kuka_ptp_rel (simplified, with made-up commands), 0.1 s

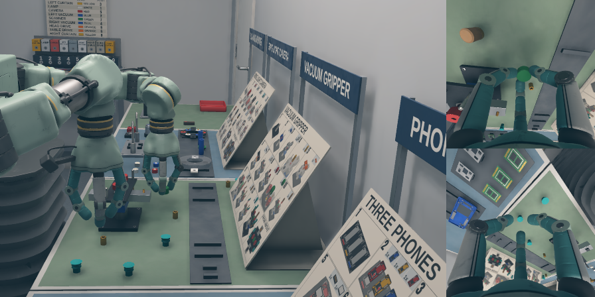R joints 103 59 -88 133 -115 116 113, 354 -254 149, 0 1 -100, -23 97 1, 29, tips 0 -23 146, 20 11 146, -19 12 147. L joints 84 31 -83 112 -133 117 78, 449 113 59, 0 0 -100, 80 60 0, 20, tips 0 25 147, 13 -7 147, -12 -7 147. Torso joints 330. Base. Camera 504 -1087 523, 8 96 -28, 100 -7 4

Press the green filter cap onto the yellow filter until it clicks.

R: GRIP(29.3)
L: PTP_REL {A1 2.34, A2 -1.10, A3 0.61, A4 1.12, A5 2.14, A6 1.05, A7 -2.56}
L: GRIP(4.7)
